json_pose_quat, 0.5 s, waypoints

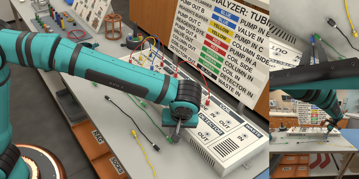R 597 -474 65, 19 21 -96, -74 67 0, 20. Camera 105 -848 769, 48 59 -65, 78 -63 0
{"arm": {"position": [0.597, -0.474, 0.065], "rotation": [0.130, -0.402, 0.904, 0.060], "gripper": 0.020}}

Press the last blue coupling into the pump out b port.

{"arm": {"position": [0.605, -0.471, 0.032], "rotation": [0.131, -0.401, 0.905, 0.059]}}
